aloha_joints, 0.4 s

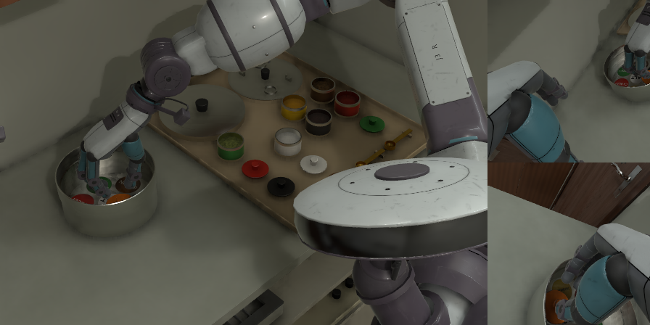R joints -10 136 41 109 121 -31 -9, 741 -141 108, 1 0 -100, 62 79 0, 27, tips 22 34 153, 30 81 154, 6 82 155. L joints 116 33 -43 94 76 -95 7, 806 106 264, 0 0 -100, -71 70 0, 119, tips 21 14 152, 30 -130 154, 6 -130 154. Torso joints 281. Base. Camera 22 596 1047, 38 -64 -66, -86 -51 0
[2.017, 0.571, -0.745, 1.633, 1.322, -1.660, 0.115, 1.00, 0.021, 0.014, 0.152, 0.030, -0.130, 0.154, 0.006, -0.130, 0.154, -0.168, 2.376, 0.719, 1.904, 2.121, -0.543, -0.161, 0.23, 0.022, 0.034, 0.153, 0.030, 0.081, 0.154, 0.006, 0.082, 0.155, 0.281, 0.000, 0.000, 0.000]

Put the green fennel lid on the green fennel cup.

[2.016, 0.570, -0.746, 1.632, 1.321, -1.659, 0.114, 1.00, 0.021, 0.014, 0.152, 0.030, -0.130, 0.154, 0.006, -0.130, 0.154, -0.088, 2.233, 0.724, 1.939, 2.162, -0.680, -0.265, 0.22, 0.021, 0.035, 0.153, 0.030, 0.081, 0.154, 0.006, 0.082, 0.155, 0.281, 0.000, 0.000, 0.000]
